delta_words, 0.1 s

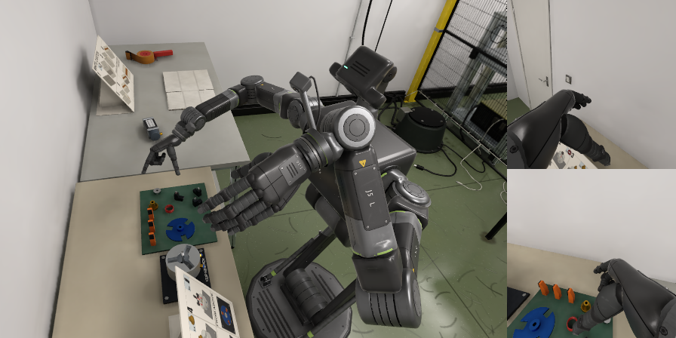R -270 842 881, -3 83 -56, -97 -16 -19, 72, tips 15 -12 123, 15 105 124, 6 44 74, -10 40 66, -22 39 60. L -20 399 379, -75 64 15, 35 20 92, 96, tips 15 12 123, 21 -106 124, 4 -106 125, -13 -107 122, -28 -104 102. Base. Camera 1818, 5 67 74, 100 -7 0

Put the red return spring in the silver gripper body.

R right 16 down 27 away 2 cw 2 tipright 9 close 1t500500500i500500501m500500500r500500500l500500500 L right 0 tipaway 0 B500500500
